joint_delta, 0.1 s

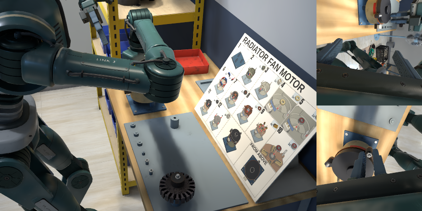R joints 81 22 -85 111 -98 94 -29, 368 -25 122, 1 0 -100, -88 -47 -1, 16. L joints 127 113 -131 134 -59 63 -172, 289 247 178, 19 -79 -59, -24 -62 75, 110. Torso joints 430. Base. Camera 139 -965 711, 24 78 -57, 96 -29 1

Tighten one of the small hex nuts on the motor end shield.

R500499500500500500500500 B500500500
